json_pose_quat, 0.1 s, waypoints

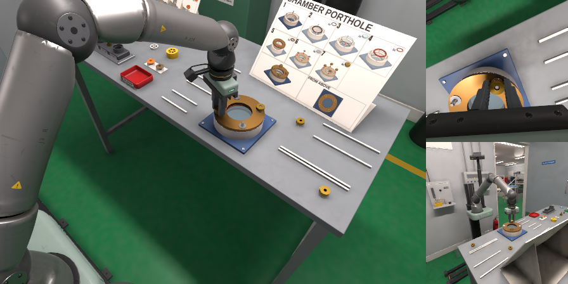R 649 46 72, 0 0 -100, 32 95 0, 24. Base. Camera 174 -328 621, 50 41 -76, 66 -75 2
{"arm": {"position": [0.649, 0.046, 0.072], "rotation": [0.001, -0.160, -0.987, 0.000], "gripper": 0.024}, "base": [0.000, 0.000, 0.000]}

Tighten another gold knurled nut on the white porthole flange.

{"arm": {"position": [0.649, 0.046, 0.071], "rotation": [-0.002, -0.382, -0.924, 0.003], "gripper": 0.012}}
